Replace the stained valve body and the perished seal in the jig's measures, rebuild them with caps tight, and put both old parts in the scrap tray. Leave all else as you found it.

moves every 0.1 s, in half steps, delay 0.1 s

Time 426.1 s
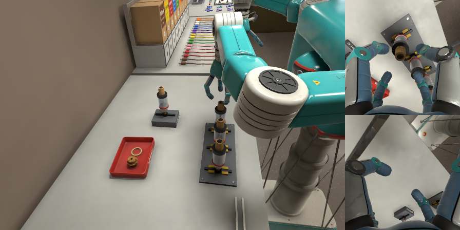C538 R564592475500600500480500402048t500469611i597500608m500531611r405500610e593552540 L534592393500600500600500503060t500536623i536500623m500463623r463500623e535550321

L545456475
L554466470
L558472469
L558474469
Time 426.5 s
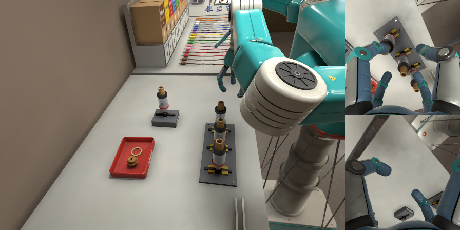C538 R564592475500600500480500402048t500469611i597500608m500531611r405500610e593552540 L544585387500600500600500503060t500536623i536500623m500463623r463500623e537545316

L553474472
L547476475
L533480481e509480483
L525486486
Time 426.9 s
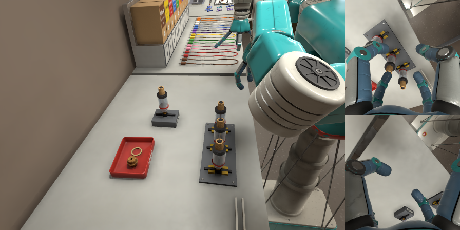C538 R564591475500600500480500402048t500469611i597500608m500531611r405500610e593552540 L554581382500600500600500503060t500536623i536500623m500463623r463500623e540542312

hold
hold
hold
L502496500
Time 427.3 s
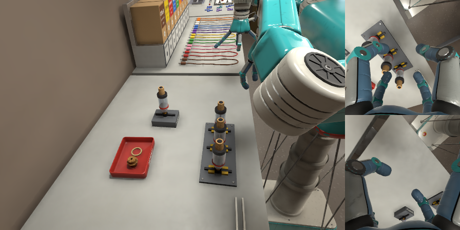C538 R564592475500600500480500402048t500469611i597500608m500531611r405500610e593551540 L555580381500600500600500503060t500536623i536500623m500463623r463500623e540541311

hold
hold
hold
hold
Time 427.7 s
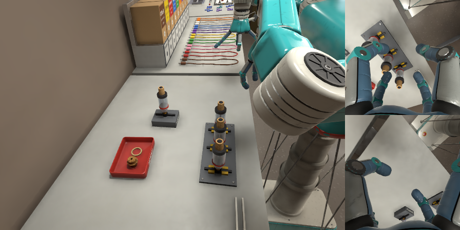C538 R564591475500600500480500402048t500469611i597500608m500531611r405500610e593551540 L555580381500600500600500503060t500536623i536500623m500463623r463500623e540541311

hold
hold
hold
hold
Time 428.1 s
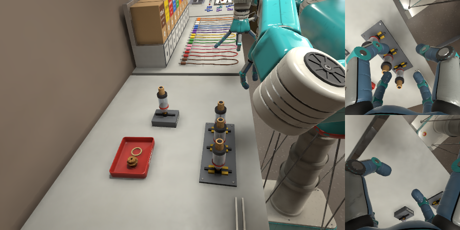C538 R564591475500600500480500402048t500469611i597500608m500531611r405500610e593551540 L555580381500600500600500503060t500536623i536500623m500463623r463500623e540541312

done
